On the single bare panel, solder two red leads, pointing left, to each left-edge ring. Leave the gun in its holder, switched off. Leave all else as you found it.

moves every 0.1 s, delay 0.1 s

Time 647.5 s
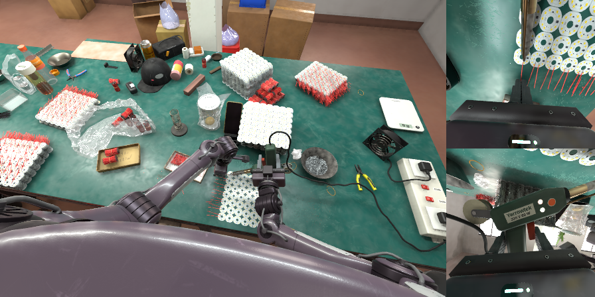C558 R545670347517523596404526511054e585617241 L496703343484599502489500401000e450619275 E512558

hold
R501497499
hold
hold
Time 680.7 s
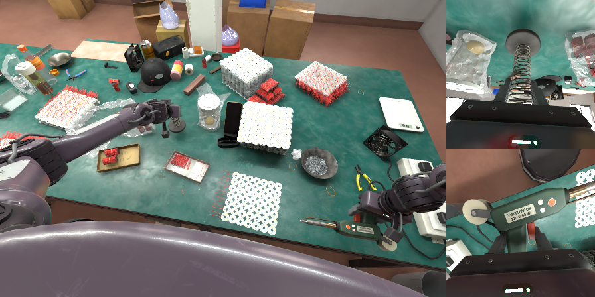C558 R610666287499600501409499540054e627576218 L445667404501570572400500502040e404590294 E512558

hold
hold
hold
hold
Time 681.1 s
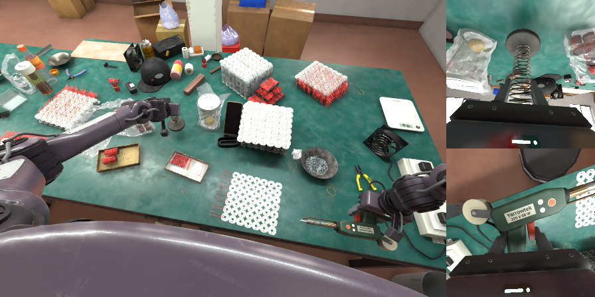C558 R610666287499600501409499540054e627576217 L445666403501570572400500502040e403589293 E512558

hold
L500498499
hold
hold
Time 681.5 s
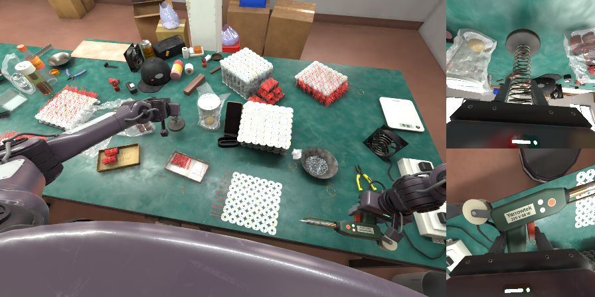C558 R610666287499600501409499541054e627576218 L445666403501570572400500502040e403589293 E512558

hold
hold
hold
hold
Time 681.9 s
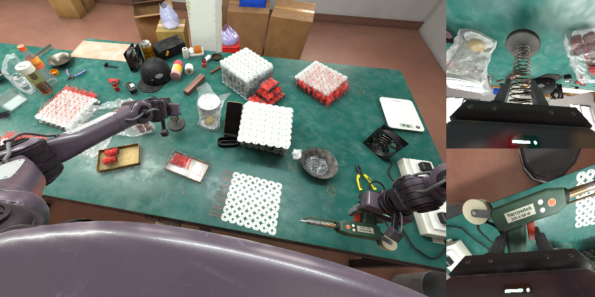C558 R610666287499600501409499541054e627576217 L445666404501570572400500502040e403589293 E512558

hold
hold
hold
hold
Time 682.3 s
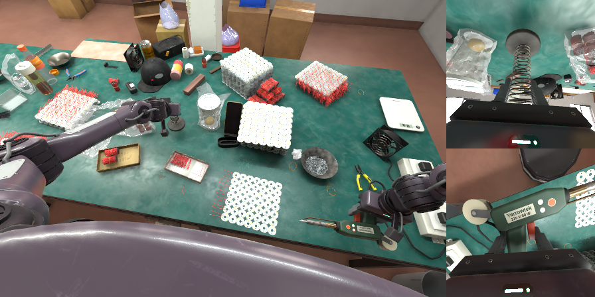C558 R610666287499600501409499540054e627576218 L445666404501570572400500502040e403589293 E512558

hold
hold
hold
hold
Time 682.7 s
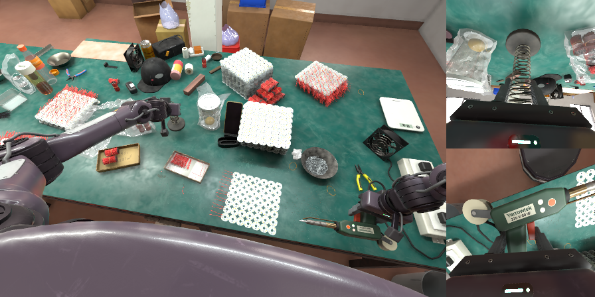C558 R610666287499600501409499540054e627576218 L445666404501570572400500502040e403589293 E512558

hold
hold
hold
L505496487501502500500
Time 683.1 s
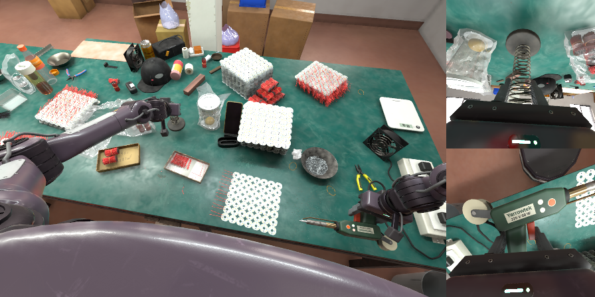C558 R610666287499600501409499540054e627576218 L445666404501570572400500502040e403589293 E512558

L511494475501504500500
L513494468500505500500
L513494468500506499500
L513495470500505500500
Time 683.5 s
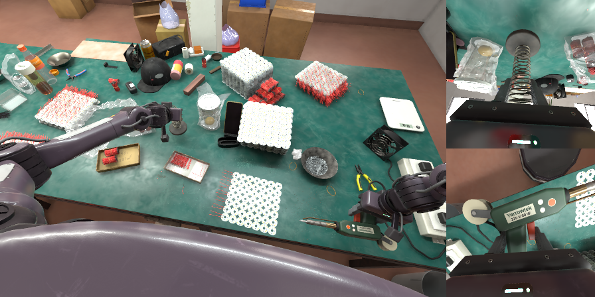C558 R610666287499600501409499540054e627576217 L449665395505570572400500507040e398588289 E512558

L514496471500505500500
L523498469500507500500
L530500467500508500500e498500497
L533499467500508500500e500500499
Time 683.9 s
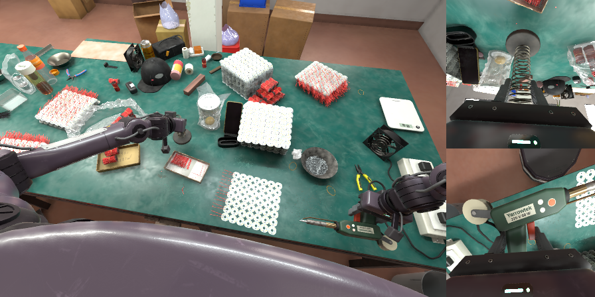C558 R610666288499600501409499540054e627576218 L457664382512570571401500516040e393586284 E512558

L531498468501508500500e501502498
L532499468500509499500e502504498
L533500469500509499500e504507499
L539498474500508500500e510510504
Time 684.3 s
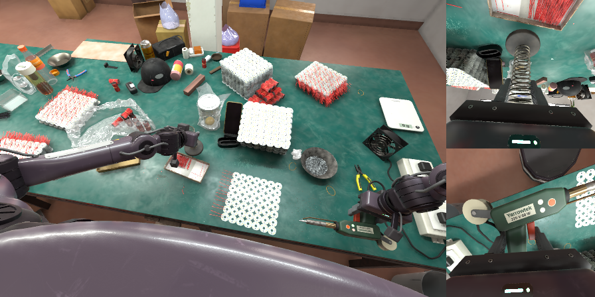C558 R610666288499600501409499541054e627576218 L471665368521570569404500529040e392587283 E512558

L544497479500509500500e516513509
L547497482500510500500e519514510
L546500481500510500500e521514510
L545500483500509499500e523514510
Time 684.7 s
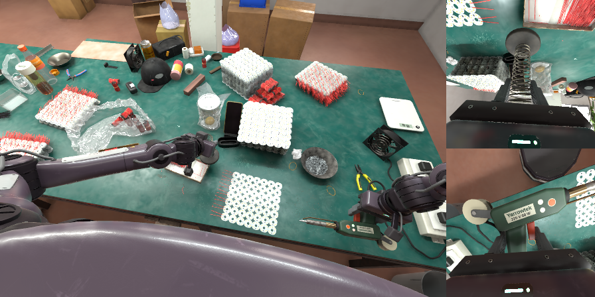C558 R610666288499600501409499540054e627576218 L490664358530570565409500542040e398592286 E512558

L544501483500509499500e524514509
L544499482500510500500e525513509
L544498482500510500500e526511509
L545497482500509499500e528511510
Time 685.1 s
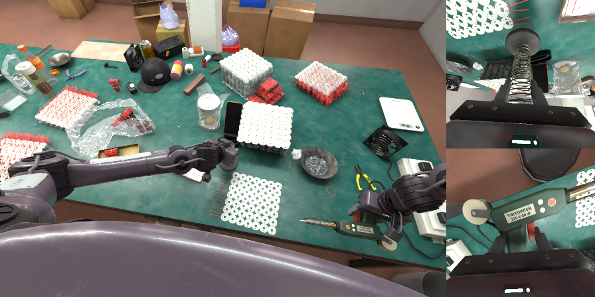C558 R610666288499600501409499541054e626576218 L511665351539570560416500555040e408598290 E512558

L545498483500509499500e530511509
L544498483500509500500e531510508
L543498483500509500500e532507508
L540499486500508500500
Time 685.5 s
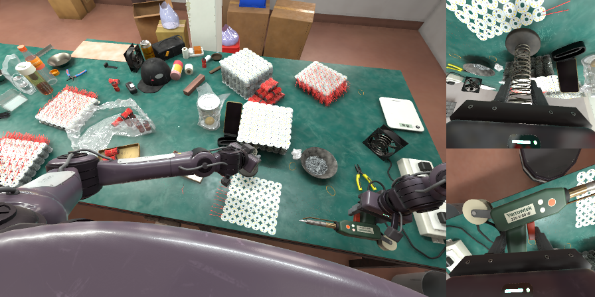C558 R610666288499600501409499540054e626576218 L531665344547570554425500566040e421602293 E512558

L537499491500507500500
L535500492500507500500
L534501492500506499500
L533501491500506499500
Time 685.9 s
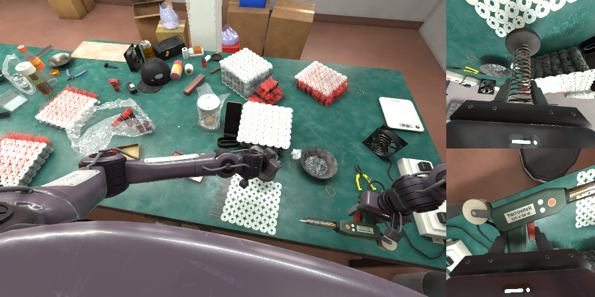C558 R610666288499600501409499541054e626576218 L551666339554570548434500575040e437606296 E512558

L532499491500507500500e531499505
L532498491500507500500e532497505
L533500492500506500500e533498501
L534501491500506500500e535497499
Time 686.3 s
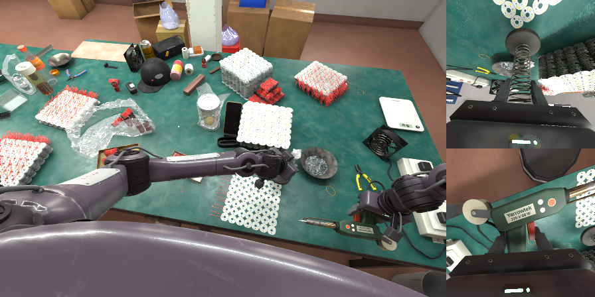C558 R610666288499600501409499540054e626576218 L565667337558570542441500581040e447605297 E512558

L534502491500506500500e537496497
L531511493e539497493
L526520495e539497489
L516521496e531498489
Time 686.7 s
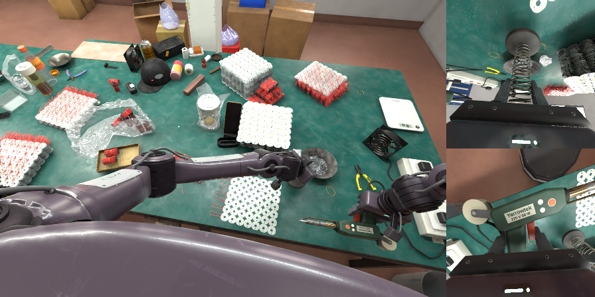C558 R610666288499600501409499541054e626576218 L580671334560570538447500585040e463604295 E512558

L506518497
L498515498
L496510499
L497505499
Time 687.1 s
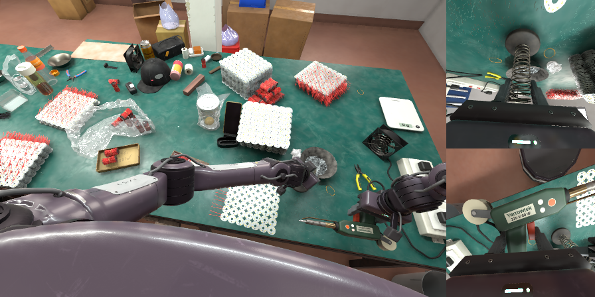C558 R609666288499600501409499541054e625576218 L585680333561570538447500585040e471604291 E512558

L498502499
L498502499
hold
L497502500
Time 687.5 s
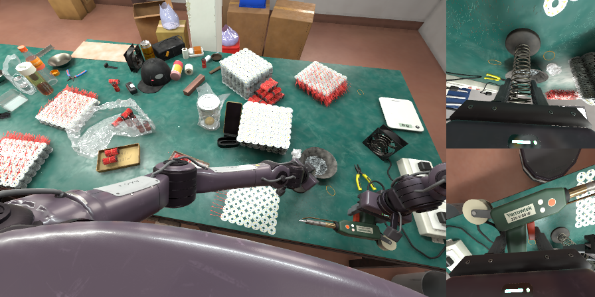C558 R610666288499600501409499540054e626576218 L585682333561570539447499585040e473604291 E512558

hold
hold
hold
hold
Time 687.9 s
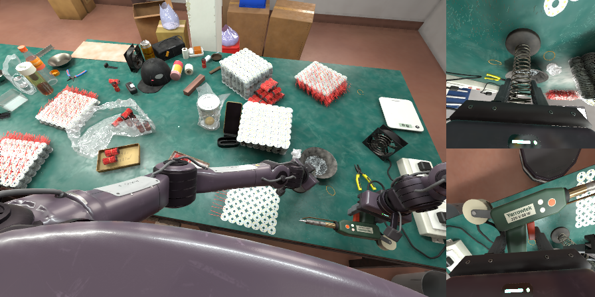C558 R610666288499600501409499541054e626576219 L585682333561570538447500585040e473604291 E512558

hold
hold
hold
hold
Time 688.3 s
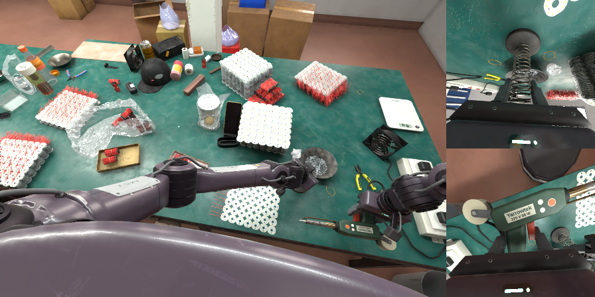C558 R610666288499600501409499541054e626576219 L585682333561570538447500585040e473604291 E512558

hold
hold
hold
hold
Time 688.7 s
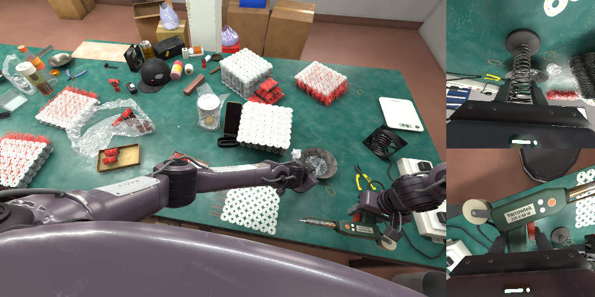C558 R610666288499600501409499541054e626576219 L585682333561570538447500585040e473604291 E512558

hold
hold
hold
hold
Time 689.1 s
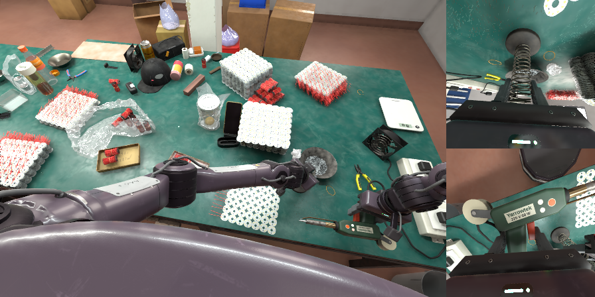C558 R610666288499600501409499541054e626576219 L585682333561570538447500585040e473604291 E512558

hold
hold
hold
hold
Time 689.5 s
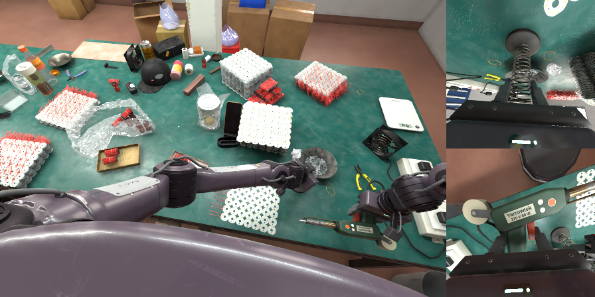C558 R610666288499600501409499541054e626576219 L585682333561570538447500585040e473604291 E512558

hold
hold
hold
hold
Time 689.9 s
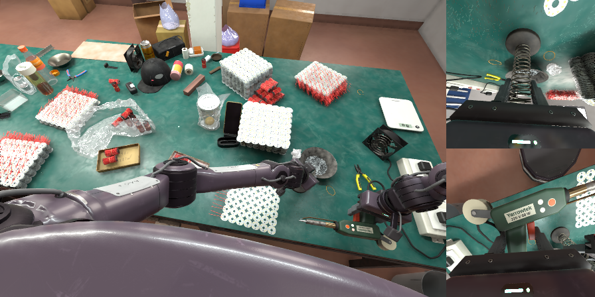C558 R610666288499600501409499541054e626576219 L585682333561570538447500585040e473604291 E512558

hold
hold
hold
hold
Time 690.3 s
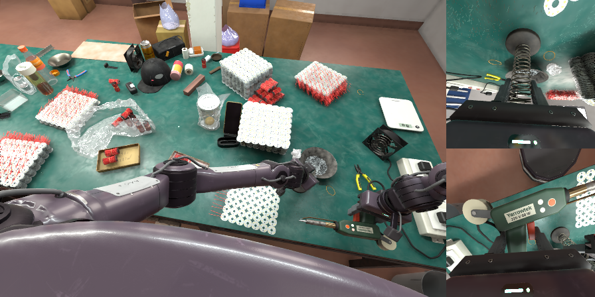C558 R610666288499600501409499541054e626576219 L585682333561570538447500585040e473604291 E512558

hold
hold
R499498499500499499500 L497502500500500500535
R499497501500493498500e502497503 L498503500
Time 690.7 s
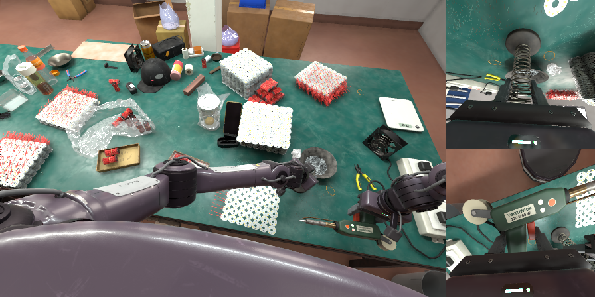C558 R610666288499600501409499541054e626576219 L585682333561570538447500585040e473604291 E512558

R498495502501487497500
R498494502501484497500
R499495501501483496500
R499496500501484496500
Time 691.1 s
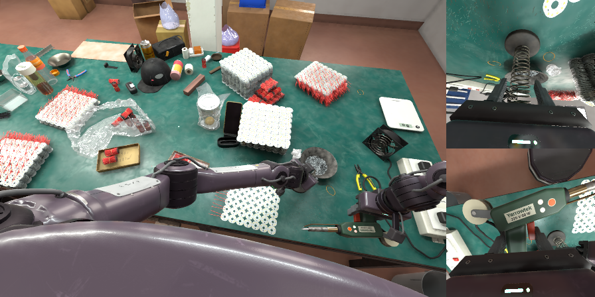C558 R609665289503600502402503521054e626574219 L585683333561570538447500585072e473604290 E512558

R497496500501484496500
R498495501501484496500
R498495502501484496500
R498496502501483496500
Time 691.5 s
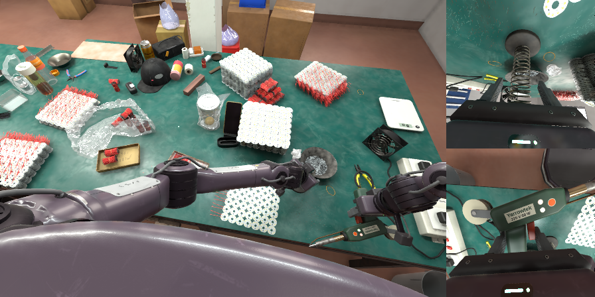C558 R609664289508600505400508499054e627573219 L585682333561570538447500585075e473604290 E512558

R498496502500484497500
R499496501500491498500 Le505494505
Le506489509
Le506488509
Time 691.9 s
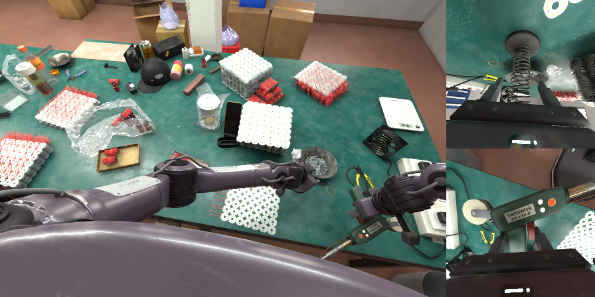C558 R609663291511599508403512478054e627573219 L585683333561570538447500585075e474603291 E512558

Le507489508
R498498500500495499500 L495492497
R497496501501488497500 L489482494e484495514
R497492502503485496500 L485476493e478495516
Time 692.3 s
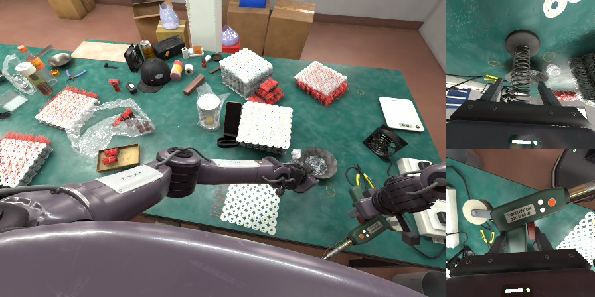C558 R608663291511599508404513475054e627573219 L584681333561570538447500585075e473600296 E512558

R497488502505485495500 L485474492e479496514
R497486502507486495500 L485473490
R496486503507486496500 L483472489
R496486504507486496500 L482472489
